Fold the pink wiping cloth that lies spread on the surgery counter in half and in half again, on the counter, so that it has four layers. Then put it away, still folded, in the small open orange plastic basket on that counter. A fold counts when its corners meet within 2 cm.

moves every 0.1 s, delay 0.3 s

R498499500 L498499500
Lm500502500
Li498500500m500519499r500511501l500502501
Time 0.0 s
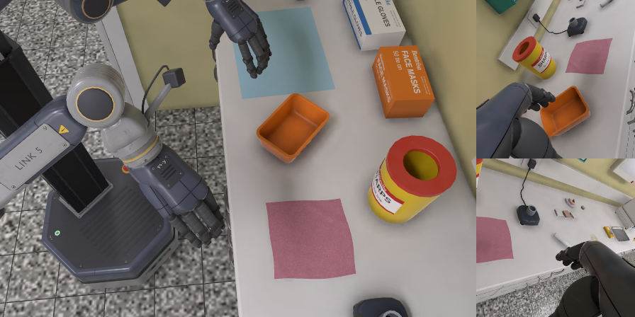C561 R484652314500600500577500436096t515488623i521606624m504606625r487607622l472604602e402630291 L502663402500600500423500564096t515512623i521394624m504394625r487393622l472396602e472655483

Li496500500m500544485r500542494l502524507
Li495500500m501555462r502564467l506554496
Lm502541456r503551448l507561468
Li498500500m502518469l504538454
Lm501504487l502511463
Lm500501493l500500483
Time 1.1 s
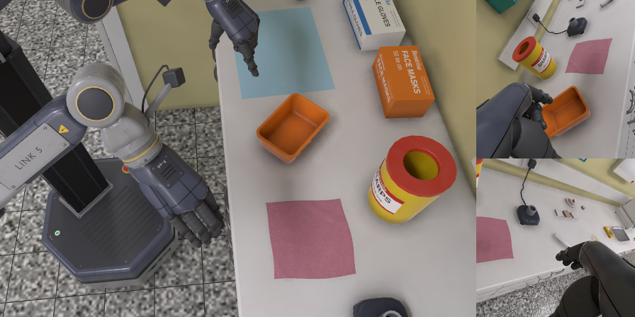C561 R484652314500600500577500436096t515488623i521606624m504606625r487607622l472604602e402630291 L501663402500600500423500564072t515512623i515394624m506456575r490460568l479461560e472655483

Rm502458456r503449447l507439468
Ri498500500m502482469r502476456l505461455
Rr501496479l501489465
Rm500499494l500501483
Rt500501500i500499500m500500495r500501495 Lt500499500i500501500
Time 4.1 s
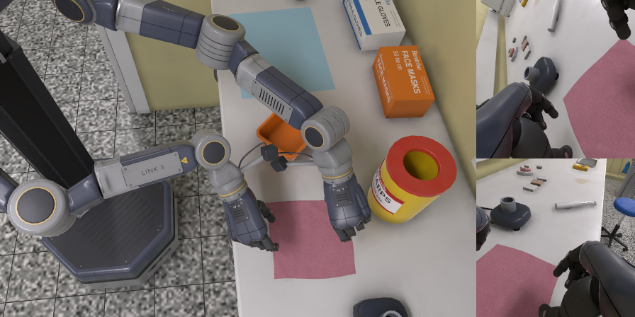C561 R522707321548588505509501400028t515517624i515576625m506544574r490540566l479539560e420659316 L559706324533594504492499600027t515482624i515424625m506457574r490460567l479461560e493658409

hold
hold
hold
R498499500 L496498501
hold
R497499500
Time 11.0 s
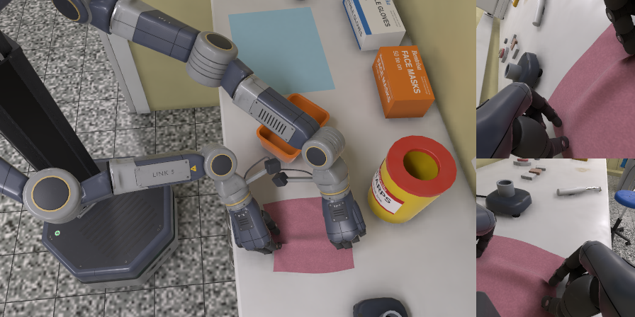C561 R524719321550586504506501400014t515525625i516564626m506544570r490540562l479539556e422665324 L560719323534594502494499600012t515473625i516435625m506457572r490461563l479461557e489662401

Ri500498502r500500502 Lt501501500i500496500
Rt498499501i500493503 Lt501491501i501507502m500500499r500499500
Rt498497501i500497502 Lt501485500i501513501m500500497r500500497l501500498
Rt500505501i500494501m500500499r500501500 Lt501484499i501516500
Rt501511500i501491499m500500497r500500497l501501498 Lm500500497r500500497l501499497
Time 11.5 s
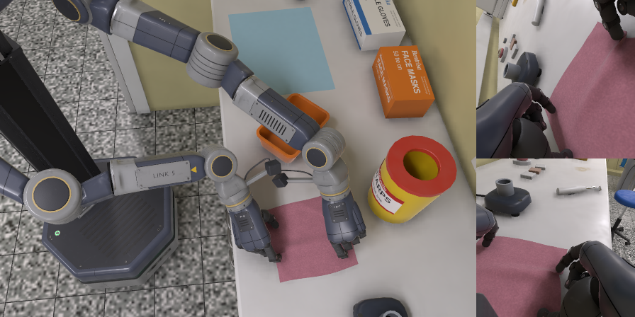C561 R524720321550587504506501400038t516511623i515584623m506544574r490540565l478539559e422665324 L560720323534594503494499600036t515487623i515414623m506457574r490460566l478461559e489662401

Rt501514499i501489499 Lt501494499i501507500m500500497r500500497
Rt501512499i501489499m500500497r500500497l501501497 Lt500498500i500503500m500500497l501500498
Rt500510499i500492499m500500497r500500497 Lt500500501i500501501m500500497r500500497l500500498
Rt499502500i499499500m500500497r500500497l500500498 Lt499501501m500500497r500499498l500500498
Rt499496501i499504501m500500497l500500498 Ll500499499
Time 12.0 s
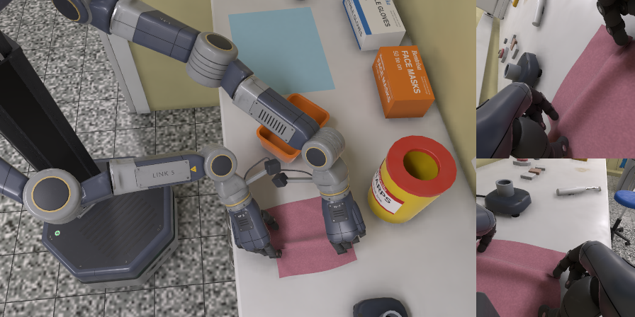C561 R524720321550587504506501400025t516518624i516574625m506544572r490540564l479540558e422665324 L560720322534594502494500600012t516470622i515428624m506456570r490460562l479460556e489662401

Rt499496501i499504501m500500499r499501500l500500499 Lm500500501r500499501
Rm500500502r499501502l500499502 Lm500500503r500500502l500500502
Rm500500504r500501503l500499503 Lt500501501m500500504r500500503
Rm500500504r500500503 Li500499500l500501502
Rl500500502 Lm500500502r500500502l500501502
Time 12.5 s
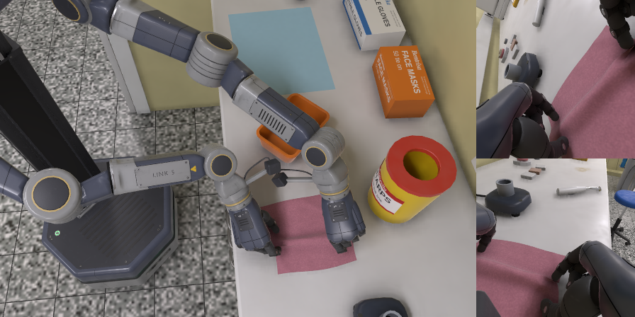C561 R524720321550587504506501400018t516524624i516569625m506544568r490540560l479540555e422665324 L560719323534594502494500600012t515470623i515429625m506456567r490459560l479460554e489662401

Li500500501m500500502
Lr500500502
Ll501500501
Lt500499500i500501500m500500501
L499502502
R499497499e501495499 L499498502
R498492499 L499493502t500499500
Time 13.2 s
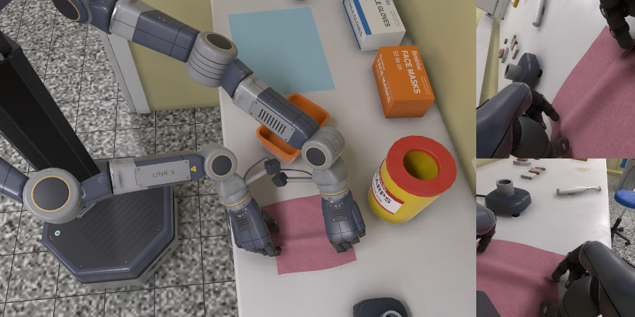C561 R524720321550587504506501400019t516523624i516570625m506544572r490540564l478539558e422665324 L560719323534594502494500600013t515471624i515429626m506457572r490459564l479461558e489662401

R499487500m500500501r500500501 L498487501
R498484501t500495500i500505500m500500502r500500502l501500501 L497483501t500511500i500496500m500500502r500500502l500500501
R497484501 L497484501t500513500i500495500
R498488500 L497488501l500500501
R499494499 L498493500
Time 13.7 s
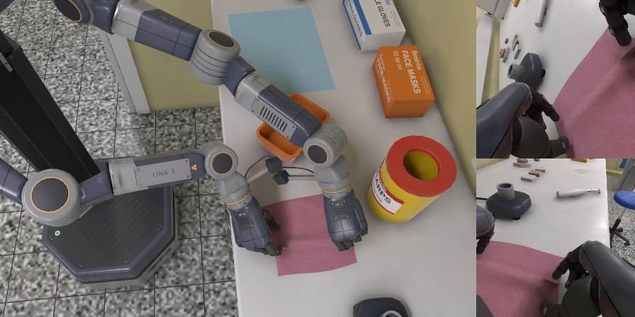C561 R524716321550587504506501400020t516522624i515571625m506543573r490540565l478539559e422663323 L561716323534594503494499600011t515470624i515429626m507457572r490459565l479461558e490662402

hold
L497499500
hold
hold
R499499500500497500500 L499499505500496499500
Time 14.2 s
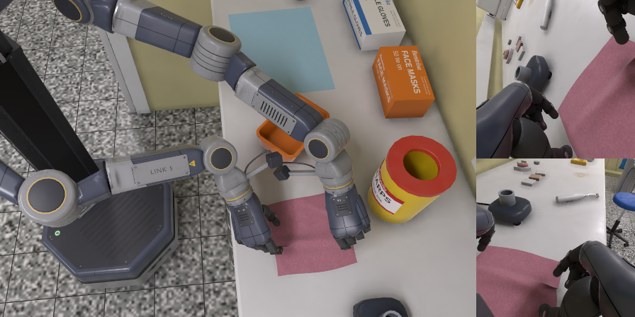C561 R524713321550587504506501400027t515518624i515576625m506544574r490540566l479539559e422662321 L561712323534594503494499600026t515482624i515424626m507457574r490459566l479461559e491660403

R501500499499493499500 L500500509499492499500
R501504498499492499500 L500505511499491500500e503503513
R501509499500492500500 L499510510499492500500
R500514499500495500500 L499514506
R499517499 L498516502
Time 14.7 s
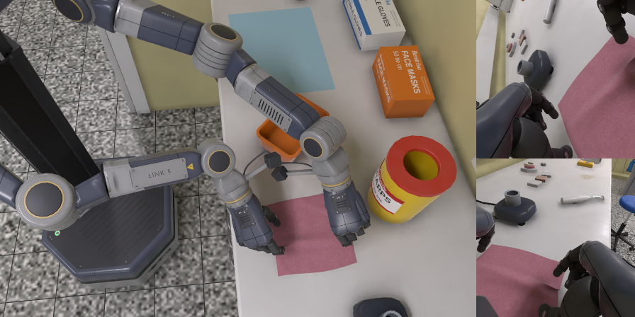C561 R525713321550586506513500401027t515518624i515576625m506544574r490540566l479539559e421662320 L561713325534594505487500599026t515482624i515424626m507457574r490459566l479461559e492661407

R498513500 L498513500
R498508500 L498508500
L498505501i500499500
Rt499500501
Rt498499501
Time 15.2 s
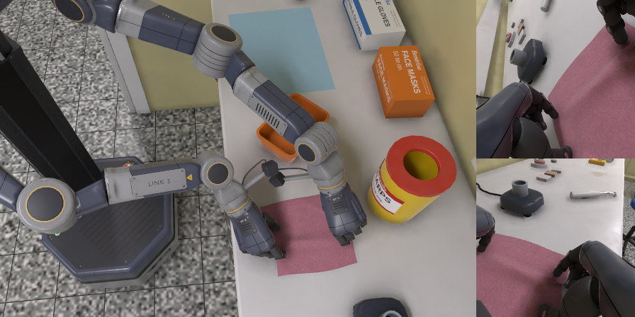C561 R525720320550586509519500402027t516518624i515576625m506544574r490540566l479539559e420665319 L561719327534594506481501598027t514483624i515425626m507457574r490459566l479461559e491664410

Rt497499501i499500501
Rt498503500i500497500 Lt501496501i500504500
R499504500t498504500i500496500 Lt501495500i500505500
hold
Rt499512497i501489498m500500498r500500498l500500498 Lt502491499i501508499m500500499r500500499
Rt500521495i502482496m500500497r500500497 Lt503483497i503516496m500500497r500500497l500500498
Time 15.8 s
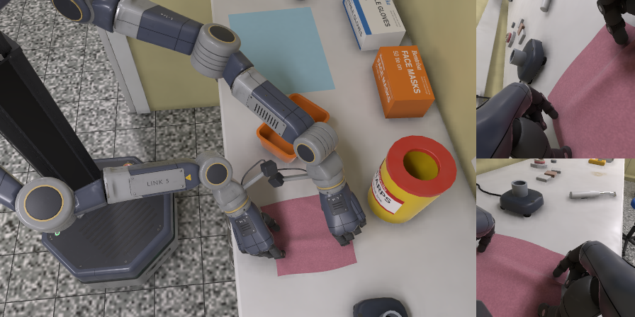C561 R525720320550586509519500402026t517518625i515575625m506544574r490540566l479539559e420666320 L561719327534594506481501598026t513482625i514425626m507457574r490459566l479461559e491664409

Rt500522494i502481495m500500497l501500497 Lt503479495i503521494l501500497
Rt499509499i501493499m500500497r500500497 Lt503485497i502514497m500500497r500500497
Rt498496502i499504502m500500497r500500497l501501498 Lt503495499i500502500m500500497r500500497l501499497
Rt498492503i499507503m500500497l500500498 Lt502503502i499496503m500500497
Rt498493503m500500497r500500497l500500498 Lt501505502i499494503m500500497r499500497l500500498
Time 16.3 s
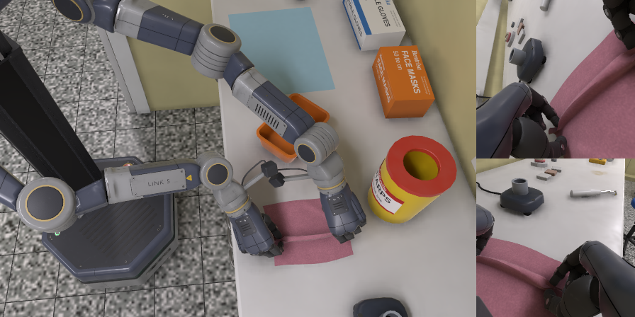C561 R525721321549586510519500402000t518539620i517556621m506544571r490540563l479539557e420666320 L561720327534594506481501598000t514465621i517444621m507457571r490459564l479461557e491665409

Ri499504502r500501498l500501499 Lm500500497r499500497l500500498
Rt498496502m500500501r500501500l500501500 Lt501504502m500499498r500499498l500499499
R499502500t498495501i499503501l500500501 Lt501504502i499495502m500499500l500499500
R499502500501500500500t498492501i499507501m500500502r500500502l500500502 L499503501501499501500t501507502i499491503m500500502r500500501l500500501
R499502500502500501500t498485501i499513501m500500502r500499504 L499503501502499501500t501515502i499484503m500500505r500501504l501501504
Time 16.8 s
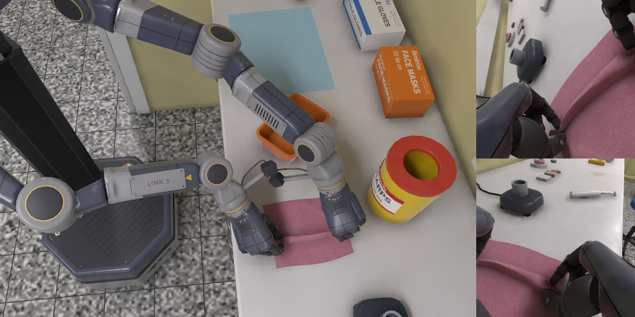C561 R525720320550586509519500402002t517535623i516560624m507544567r490541560l479541554e420666320 L561720327534594506481501598000t514465622i517445623m507457566r490459559l479460554e491665409

R499502499502500501500t498482501i499517501m500500502r500499505l500500503 L499503501502500500500t501519502i499479502r500500504l500500503
Rt498484501i499516501m500500502l500500502 Lt501517501i499479501m499499504r500500503l500500503
Rt499488501i499514501m500500505 Lt500512500i499482500m499500502r500500502l500500502
Rt499492500i499511500l500500501 Lt500508499i499486500m500500503r500500502
R498503499i498509500 Lt501506499i500490500r500500502
Ri498508500l500499501 Ll500501501
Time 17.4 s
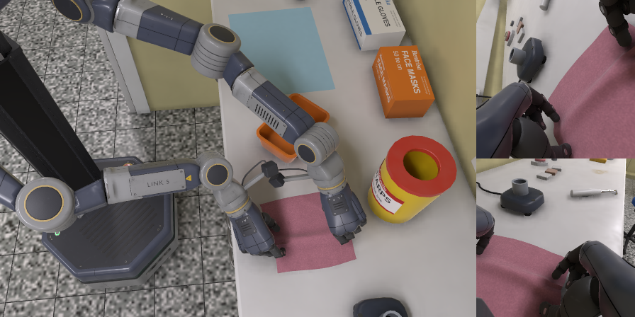C561 R525720321549586511519501402025t515518624i516573625m507544570r490540565l478540558e420666320 L561719328534594507481500598024t515482625i515428625m507456571r490459563l479460557e491664408

Rt499499500
Rt500506500i500498500m500500499l501499501 Lt501494501i501504501
Rt501513499i501491499m500500497r500501498l501500499 Lt501484500i502514500m500500497r500500498l500500498
Rt501520498i501483498r500500497l501500497 Lt502475497i503523497r500500497l501500497
Rt501521497i501480497m500500497 Lt503474495i503526495m500500497
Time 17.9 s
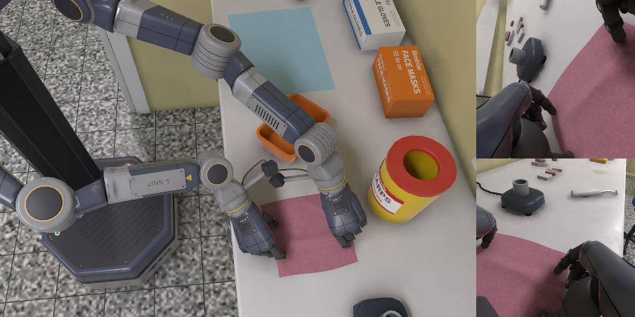C561 R525720321549586511519501402037t515510624i515581625m507543575r490540566l478540559e420666320 L561720327534594507481500598037t515489623i514417625m507456574r490459566l479461559e491664408

Rt499509499i500491499m500500497r500500497l501500497 Lt502484497i502517497m500500497r500500497l501499497
Rt498497501i499503501m500500497r500500497 L498502502t500496500i500504500m500500497r500500497
Ri499507502m500500497l500500498 Lt499503502i499497502m500500497l500499498
R498500500t498493502i499506502r499501499l500501499 L498501502i499496502r500500498l500500498
R498497500499500500500t499494501i499506501m499500500r499501501l500500501 L498497502500500500500t500508502i499493502m499500500r499500500l501500500
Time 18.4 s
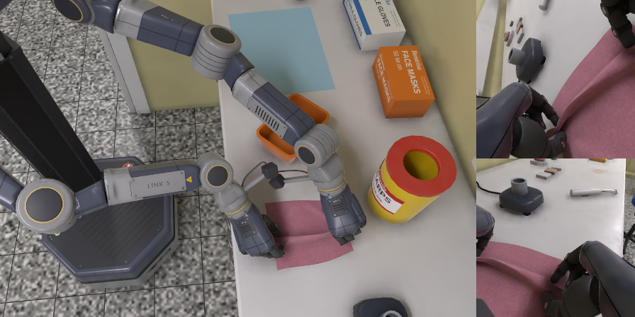C561 R525720320549586511519502402006t517532622i517562623m507544570r491540562l479539556e420666319 L561720327534594507481500598000t516462620i517442621m507456571r491459562l479461556e491664408

R499493500498500500500t499493501i499507501m500500504r500500502 L499493502499500500500t500514503i499487503m500500502r500500502l500500502
R499489501t499492501i499507501m500500506r500498503 L498489502t500517502i499485502m500499504r500502503l499499504
R497489503m500500505r500499503l500500502 L497488503i499489501r500500505l500501505
R497493502i500503500l500500502 Lm500501504
Lt500503500
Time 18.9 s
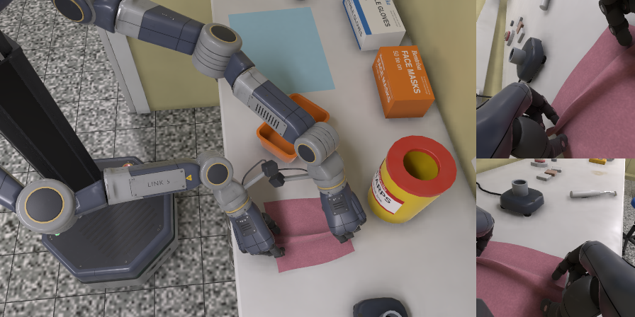C561 R525719320549587510519500402019t516523624i515571625m506543569r490540562l479540555e420665319 L561719328534594507481500598009t515469623i516435624m506456569r490460561l479460555e491664410

Rr500501501l500500502 Li500499500r500500501
Rr500501501
R498499500r500501501
hold
Rl500499501
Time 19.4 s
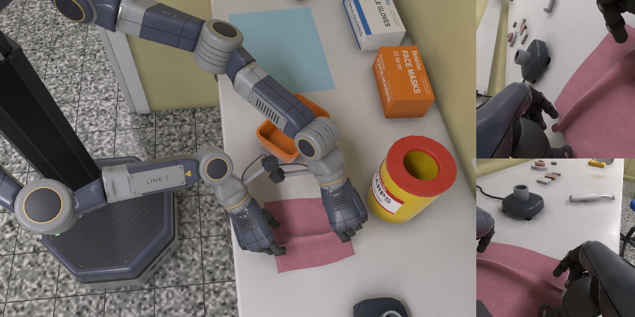C561 R525716321549587509519500402027t515518625i515576625m506543574r490539565l479540558e420665319 L561716328534594506481500598027t515482624i515424625m507457574r490460566l479461560e492663411

R500503498500499500500 L499502498500499500500
R502507496500498500500 L501505496
R502509497e502500505 L500508497499499500500
R500509498e502500505 L499508499
L498505500
R497503500t500500499
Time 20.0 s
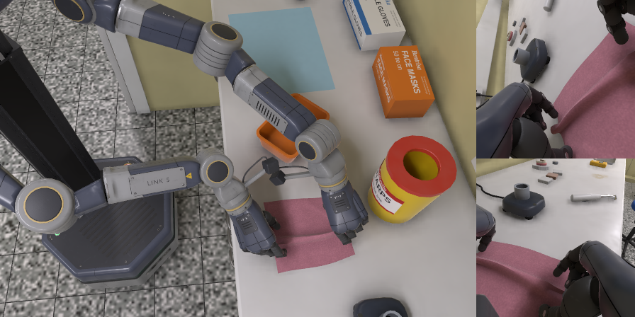C561 R526718320549587510520500402027t515517625i515576625m506543574r490540566l478539560e420665319 L562718327534594507480500598027t515483624i515424625m507457574r490460566l479461560e492663409

hold
Rt498499499
Rt498494500i500505500 Lt502504500i500496500
R499502498t498485500i500515500 L499502500t502514500i500487500
R499502497500500500500t498476499i500524499 L500502499t502523500i500479500
R499502498t497475498i500523498 L500502499t502525499i500482500
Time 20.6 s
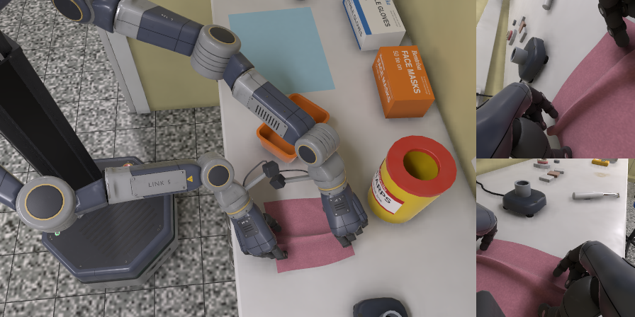C561 R526720320549586510521500402027t516518624i515576625m506543574r490540566l478539560e420665320 L562719327534594506479501598028t514483624i515424625m507457574r490460566l479461560e491664408

R499502498t497481497i500510499 L499501499t503519498i500493500
R499501498t497489498i500498501 L498501498t503511498
R499500498t497496499i500494501 L498501498t501494501i501505500
R499500497t500509503i500492502 L498500498t500480503i501512501m500500498r500499498l500500498
R499500497t501518504i500488502m500500498r500500498l501501498 L499500498t500470502i501521501m500500497r500500497
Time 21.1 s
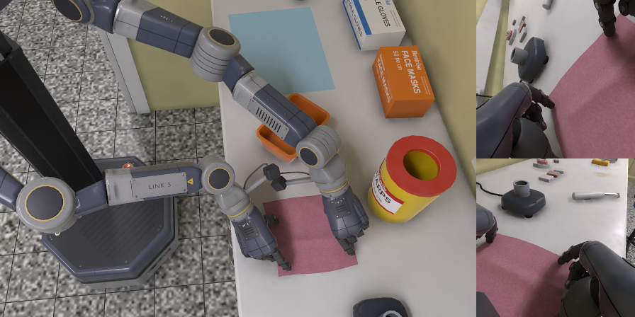C561 R527720319549586510521500402066t516492623i515602624m506543574r490540566l478539560e420665320 L562720326534594506479501598062t515507624i515404626m507457574r490460566l479461560e491664406

R499500497t501524503i500483502m500500497r500500497 L499501498m500500497l501500497
R499501496t500522502i500483501m500500497l501501497 L498502498t501489499i501508499m500500497r500500497l501499497
R499502496t499516500m500500497r500500497 L498503498t502487497i501511497m500500497r500500497
R499502496t499507499i500495499m500500497r500500497l501500498 L499502498t502489498m500500497r500500497l500500498
R499503496t498497499i499505499m500500497l500500498 L499502498t502492499i500505499m500500497r500500497l500500498
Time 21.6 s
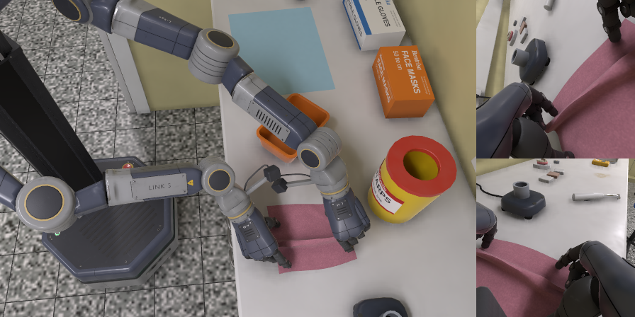C561 R527720318549586510521500402050t516501625i516589627m506544572r490540564l479539558e420665320 L563719324534594506479501598032t514486625i515422627m507457571r490460563l479461557e490663404

R499502497t498500499i499500499m500500497r500501497l500500498 L499501498t501498500r500499498
R499502497t498501499m500501500r500501500 L499501498m500499499l500499499
Rm500500503r500500502l500500502 Li500498501m500500501r499499501l500500501
Lt501500501m500500503r499500503l500500502
Rm500500504r500500503l500500503 Lm500500503l500500503
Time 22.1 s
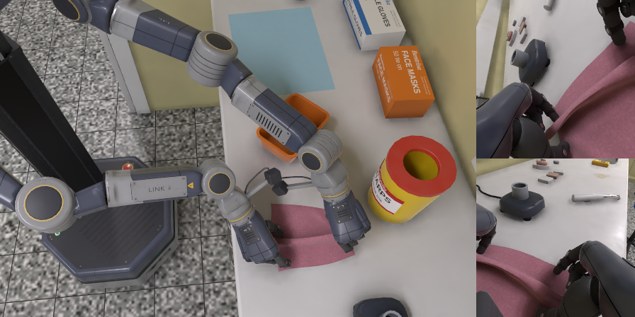C561 R527720316549586510521500402035t517512625i516581626m506544568r490541560l479540555e420665319 L563720323534594506479501598017t514477623i516432624m507457567r491460559l479460554e489662401

R498502499 Lm500500503r500500503
Lt501499500m500500503l501500502
Rm500500501r500500502 Li499500500r500500502
hold
R498501499l500499501 L498501500
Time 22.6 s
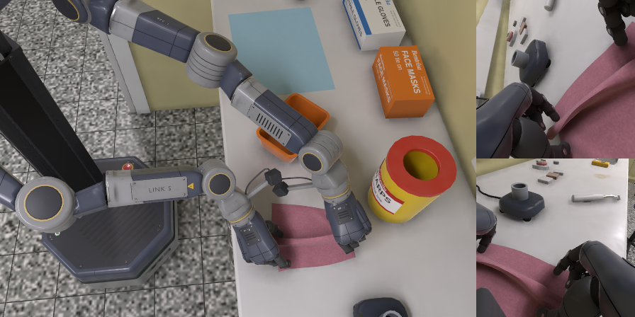C561 R527720316549586510521499402034t517513624i516579626m506544572r490541563l478540558e420665319 L563719322534594506479501598019t514477624i516430625m507457570r490459562l478460557e489662400

R498498499m500500501 L498497500t501503500i500496500m500500501r500500501l500501501
R498494499 L498494500t501510500i500490500m500500502r500500502
R499492501498500499500t499500500i500501500m500500501r500499501l501500501 L498491499497500499500t500514500i500486500l500500502
R498492503496500499500m500500501 L497491498494500498500t500512500i500489500m500500502l500500501
R498495504496500499500 L498494498492500498500
R499497504496500499500 L499496497492500498500
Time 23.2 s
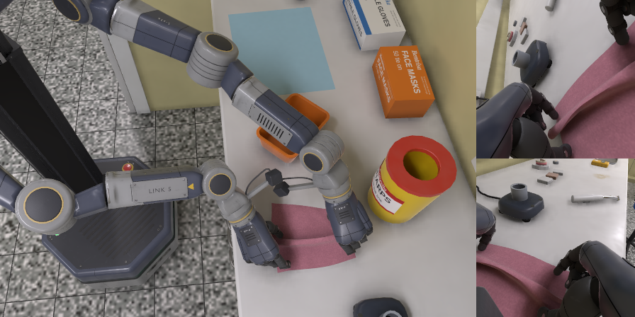C561 R527719315549587510521499402033t515514624i515579626m506544573r490541565l478539559e420664319 L563718322533594506479501598027t515483624i515423625m507457573r490459565l479461558e489661400

R499499502497500499500 L499497497494500499500i500499500
R498499501498500499500 L498498497495500499500
R498501500 L498500498
R498504500499500500500 L497503500
R498505500 L497504501
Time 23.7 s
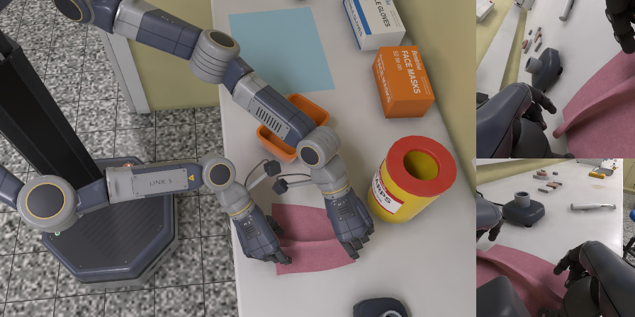C561 R528717317551586504521492402033t515514624i515580626m506544574r490540566l479539560e421664320 L564716320536593494479514597041t515492624i515415625m507457574r490459566l478461559e490665406

R498504500 L498504501
R498502500 L498502500
hold
hold
hold
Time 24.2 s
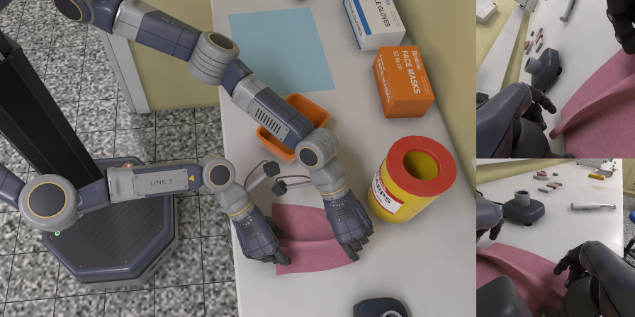C561 R527719317551586503521491403033t516514624i515580626m506544574r490540566l479539560e421665321 L564718319537593492480516597042t514493624i515415625m507457575r490459566l478461559e489667406

L498500503t501499500
R498501501t498499501 L497500505t502499500
R498501502 L496500508
R497501502 L495500510t502501501
R497501503t498497500 L495500513e503503517
R497501503t497496500 L494500514
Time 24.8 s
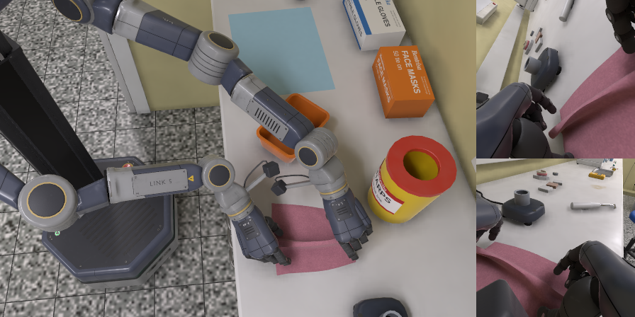C561 R527719317551586503521491403033t516514624i515580626m506544574r490540566l479539560e421665320 L563718320537593493480516597040t514491624i515415625m507457575r490459566l478461559e490667407

R496501504 L494500514t501503500
R496501503t497496500 L494501514
R497501502t497495499 L494501513
R497501502t496495499 L494501511t502503500
R497501503 L495500508t502503500
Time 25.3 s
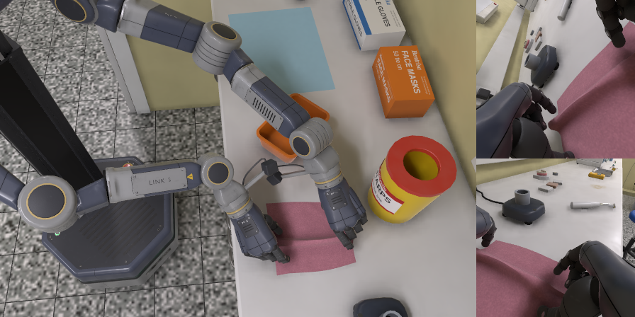C561 R527719318551586503521491403032t516515625i515580626m506544574r490540566l479539560e420665320 L561718326537593492480516597039t515490625i515415625m507457575r490459566l478461559e491669417

L497500506t502504500
L498501503
hold
hold
R498497500t499501500i500498499 L499497501t501494500i500505500
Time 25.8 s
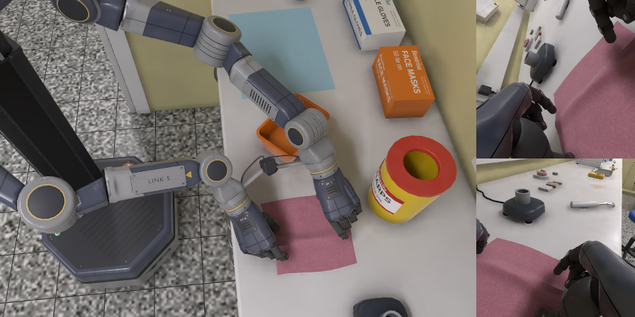C561 R526719319551586503521491403034t515513624i515580626m506544574r490540566l479539560e420666320 L560718332537593492480516597040t515491625i515415625m507457575r490459566l478461559e491672423

R498494501500500500500t500507500i500494499m500500499r500501499l500500499 L499493500t500492500
R498492502502501500500t501512499i500490499m500500497r500500497l500500497 L501492496504501501500t500491500i500505500
R497494504504503501500t501513499i501489499 L501495491508502501500t499497500i500505500
R496498505505503501500t500499501i500502501m500500501r500500501l500500501 L501499488509503501500t500502500i500501500
R497501505505502501500t500495501l500500502 L502502490509503501500t500498500i500505500m500500499
R498503503503502500500 L500504494506502501500t500498500i500502500m499500500
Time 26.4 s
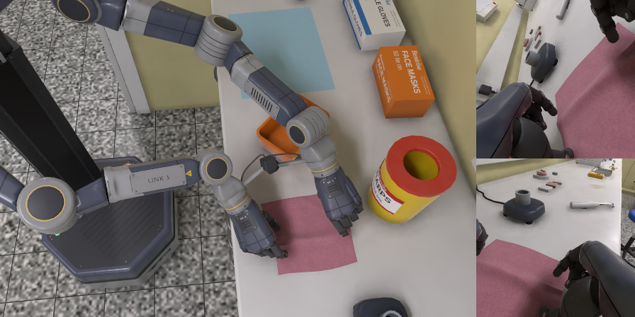C561 R526717320551586504520493402026t515518624i515574625m506544573r490540565l479539558e420665319 L560716332536593495480513597031t515485625i515419625m507457575r490459566l478461559e492670422

R498505502l500500501 L498505498t500496500i500504500m500500499
R498507501500500500500e500499502 L498506501t500499500i501500500m500500501
R498506500 L498506501i500499500
R498503500 L498503500i500499500
Lt501501500
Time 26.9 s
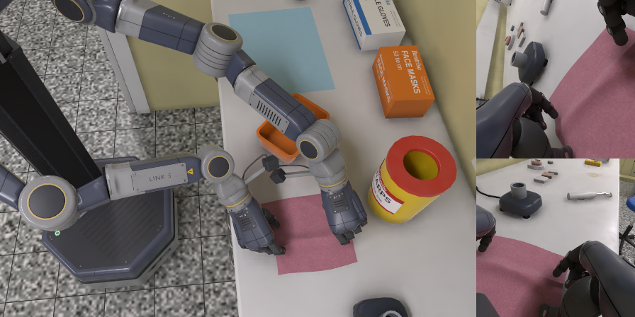C561 R525718322550586508516499401027t515518624i515576626m506544574r491540566l479539559e421665321 L561718327534594505484501599027t515482625i515424625m506457574r490459566l478461559e491664410

Rt498499500 Lm500500499
hold
R499502500t498504500i499495500 Lt502495500i500504500
R499502501t498508500i499492500 L499502502t501489500i500511500
R499502503t499505499i500494499l500500499 L498502503t501495499i500504499
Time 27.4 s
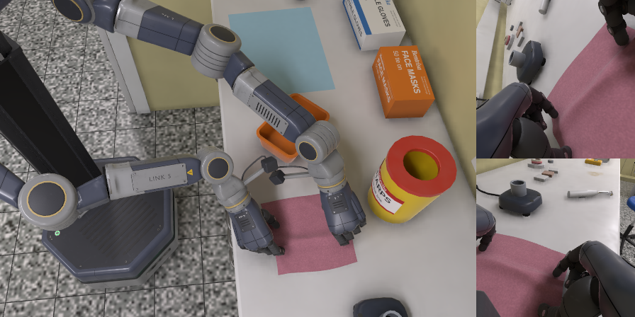C561 R525720322550586508516499401027t517518624i516576626m506544574r490540566l479539560e421665321 L561719328534594505484501599027t514483624i515424625m506457574r490459566l478461559e491665409

R498502503t499510498i501490498m500500497r500500497l500500498 L498502504t502490498i501508498m500500497r500500498l501500498
R498502503t500512498i502488497l501500497 L498502504t502487497i501511497r500500497
R498502502i501490498m500500497 L498501504m500500497l501500497
R498501503m500500497r500500497l501501497 L497501503m500500497r500500497
R497501502t499505499i500496499m500500497 L497500503t501495500i500503500m500500497r500500497l501500497
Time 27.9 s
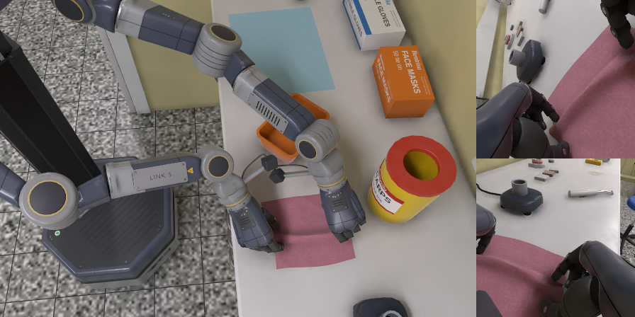C561 R525720323550586508516499401015t516525623i516567625m506544572r491540564l479539558e421665321 L561720329534594505484501599015t514475623i516433624m506457572r490459565l479461558e491665410

R497500502t499504499i500496499m500500497r499500497l500500498 L497500503m500500497
R498500501t499504500m500500497r499500497l500500498 Lt501497500i500503500m500500497r500500497l500500498
Ri500497500m500500497l500500498 Lt501498500m500500497l500500498
Rt499500501i500500501m500500497r500501497l500501498 Lt501500501i500501501m500500497r500499497
Rt499498501i500502502 Lt501502501i500498501m500499498l500499499
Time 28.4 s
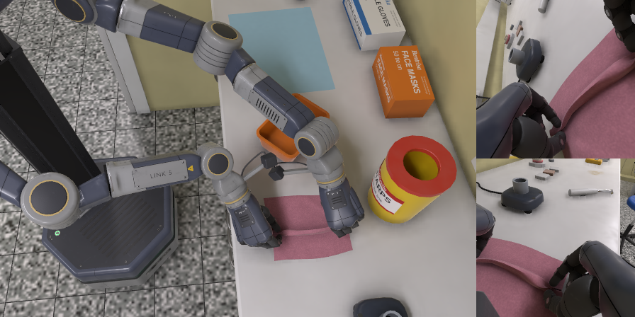C561 R525720325550586508516499401000t517536622i517557622m506544568r490540560l479540555e421665322 L561720330534594505484501599000t515463622i516442623m507457568r490460560l479461555e492666413

Rm500501499r500502499l500501499 Lt501503501m500499500r500498499
Rt498497501i499502501m500500501r500501501l500500501 Li499497501m500499502r500499502l500499501
Rm500500503r500500503l500500502 Lt500504501m500500504r500500503l500500502
R498499500t498497501m500500502r500500502 Lt500501501i499499501m500501504r500501503l500500503
R498497500t498495501i499504501m500500502r500500502 Lt501496499i501504499m500500502r500500501l500500501
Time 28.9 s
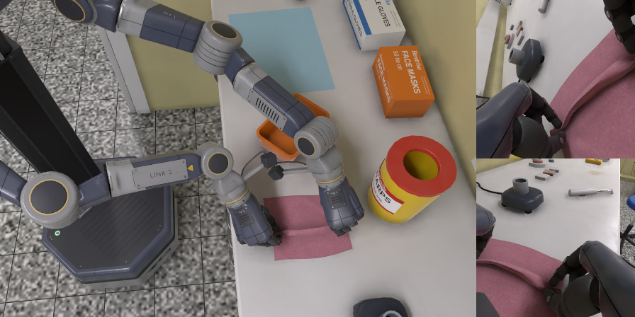C561 R525720325550586508516499401000t517537623i517557624m506544564r490541557l478541552e421665322 L561720330534594505484501599000t515462622i516443623m507456565r490458558l479460553e492666413

R499494500t498492501i499507501m500500502r500500502l500500503 Lt501493498i501506498m500500498r499499498l500499499
R499492502498500499500t499492501i499508501m500499508l501498505 Lt501493498i501507498l501499498
R499493504497500499500r500500502 Lm500500497r500499497l501499498
R499495505497500499500r500500502 L498500501m500500497l500499498
R498497503498500500500r500500502l500500501 Lt501495499r500499498
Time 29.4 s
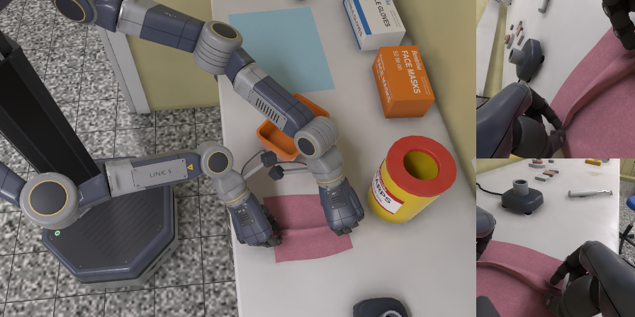C561 R525718325550586507516499401007t515531624i515563625m507544568r490541561l478540556e421665321 L561720330534594505484501599000t515460622i517445623m507456567r490458559l478459554e492666413

Rr500500502 Lm500499498l500500498
R499499500r500500502
Li501505498r500500499
Rr500499501 Lt501495498
Rr500499501
hold
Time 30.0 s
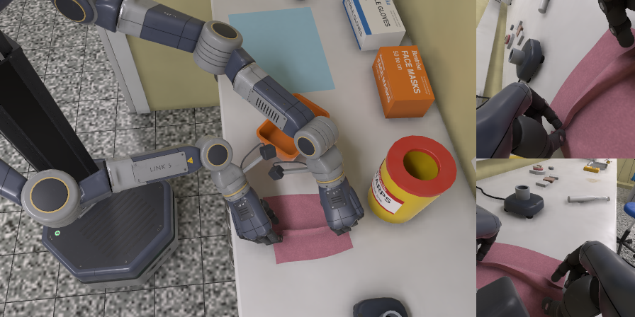C561 R524717326550586504516495401013t515527624i515567626m507543574r490541564l479539559e422664322 L561720330534594505484501599000t515460622i516445623m507455563r490457557l478458551e492666413

R498500500t500497500i500502500
R499502501501500500500
R499505501503500500500
R499507501
R498507499
R498504500
hold
